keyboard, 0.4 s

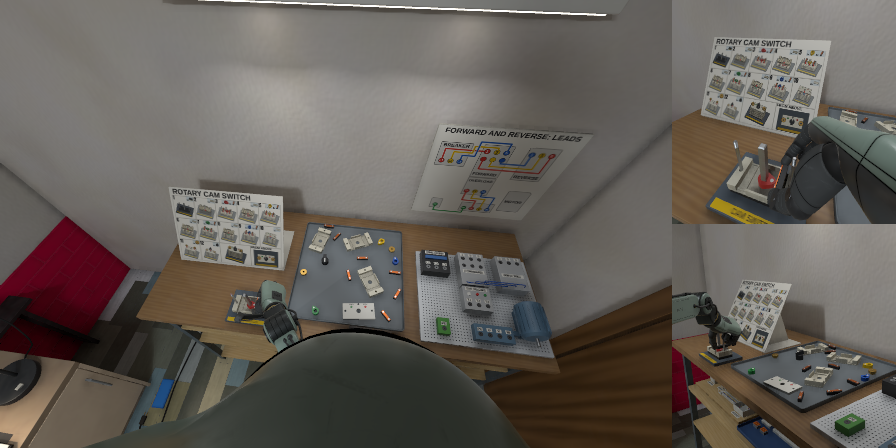R -264 900 359, -53 85 6, 12 0 99, 23, tips 19 27 149, 20 86 150, 8 54 76, -14 52 67. Base. Camera 953, 0 79 61, 100 0 0

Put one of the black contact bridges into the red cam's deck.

> r25 x14
